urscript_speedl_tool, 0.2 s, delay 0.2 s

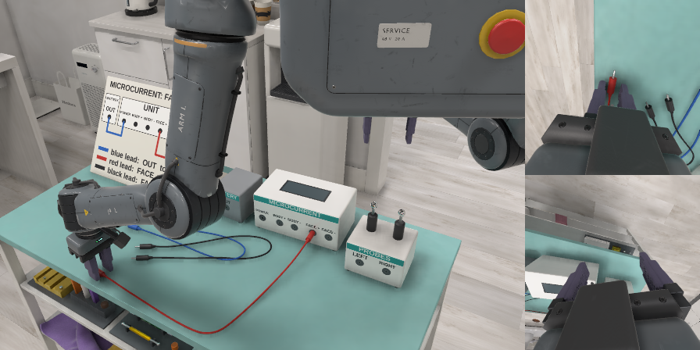R 295 575 1037, 0 100 0, 100 0 -10, 94. L -399 751 775, -7 100 5, 61 0 80, 26. Base. Camera 1549, -2 55 84, 100 4 0

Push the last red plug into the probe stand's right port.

speedl(in_tool([0.000, 0.000, 0.000, 0.00, 0.00, 0.00]), a=5) # right
rq_move(0) # right
speedl(in_tool([-0.002, -0.002, 0.002, 0.01, 0.02, 0.00]), a=5) # left
rq_move(185) # left
set_base([0.000, 0.000, 0.00])
